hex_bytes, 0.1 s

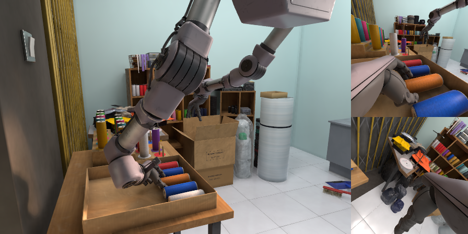R 106 290 1357, 0 100 0, -54 0 84, 96, tips 15 -12 123, 26 105 124, 5 106 125, -16 106 122, -40 102 103. L -53 388 750, 57 74 35, 30 21 -93, 44, tips 15 -18 124, 23 -76 125, 5 -76 126, -11 -40 66, -27 -38 59. Base. Camera 420, 0 20 98, 100 2 0

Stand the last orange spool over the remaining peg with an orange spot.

800800800800800800000800800800800800800800800800800800800800800800800800800800800800A5E80080080080080D80080080C800800800800800800800800800800
